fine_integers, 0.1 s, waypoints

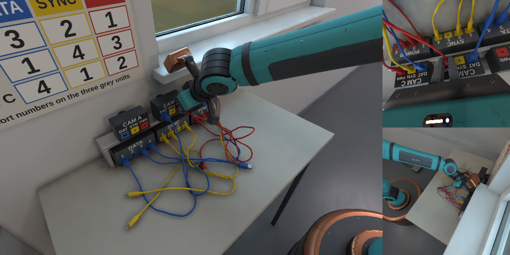R 636 487 120, 60 19 -78, -31 95 -1, 12. Camera 131 655 506, 70 -26 -66, -37 -93 -3
63563,48707,12002,-3947,24370,1317,1170

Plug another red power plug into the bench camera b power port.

64089,48950,12179,-3938,24268,1363,14
